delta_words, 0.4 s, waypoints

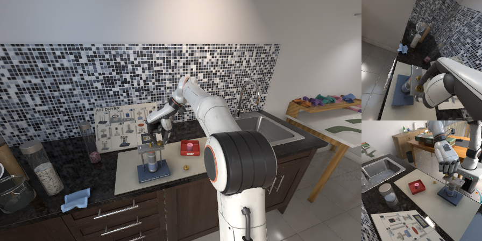R -104 423 601, 0 100 -1, -100 0 10, 11, tips 21 43 176, 22 88 178, 9 62 97, -14 57 87, -30 57 78. Camera 618, 0 46 89, 100 0 0

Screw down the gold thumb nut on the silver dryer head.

R away 1 cw 21 close 11t501517496i503482494m500500494r499501495l500502496
